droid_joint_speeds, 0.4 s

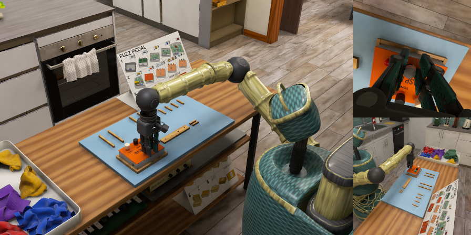R joints 120 5 92 95 -60 -92 -91, 549 246 93, 0 0 -100, -4 100 0, 22. Torso joints 281. Base. Camera -418 999 1080, 60 -56 -57, -68 -73 0

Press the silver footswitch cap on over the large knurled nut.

[0.01, -0.01, 0.00, -0.01, 0.01, -0.01, 0.00, 0.68, -0.001, 0.000, 0.000, 0.000]
